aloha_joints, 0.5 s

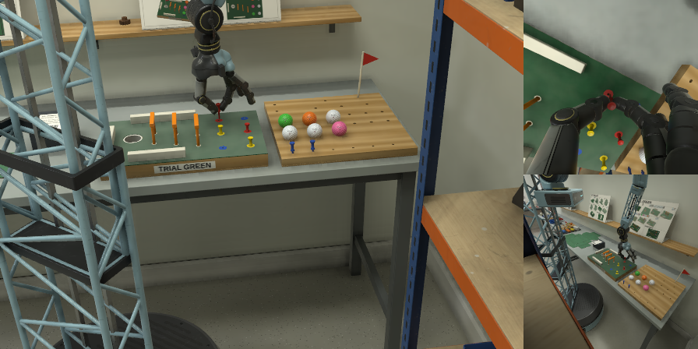R joints 11 76 13 117 27 -23 -9, 538 28 64, 14 2 -99, 89 -44 11, 3, tips 0 -13 175, 30 96 176, 0 13 177, -30 94 176. Torso joints 894. Base. Camera -860 -1033 832, 73 48 -50, 53 -85 -3
[0.201, 1.334, 0.230, 2.042, 0.470, -0.400, -0.154, 0.02, 0.000, -0.013, 0.175, 0.030, 0.096, 0.176, 0.000, 0.013, 0.177, -0.030, 0.094, 0.176, 0.894, 0.000, 0.000, 0.000]

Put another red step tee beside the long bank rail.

[0.262, 1.354, 0.271, 2.069, 0.398, -0.483, -0.141, 0.00, 0.000, -0.006, 0.173, 0.030, 0.095, 0.176, 0.000, 0.001, 0.173, -0.030, 0.094, 0.176, 0.894, 0.000, 0.000, 0.000]
